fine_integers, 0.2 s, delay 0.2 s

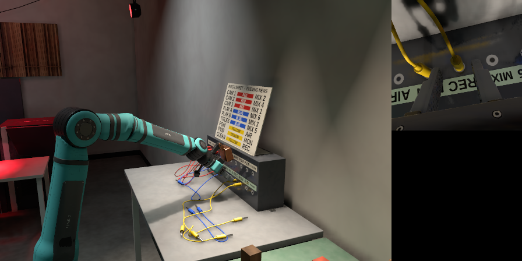R 751 411 90, 71 14 -69, -20 98 0, 40. Camera 390 -941 604, 15 97 -20, 99 -15 -1
75086,41109,9031,-2370,23207,990,4005

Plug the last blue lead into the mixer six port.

69631,36152,11755,-5662,24139,1945,5304
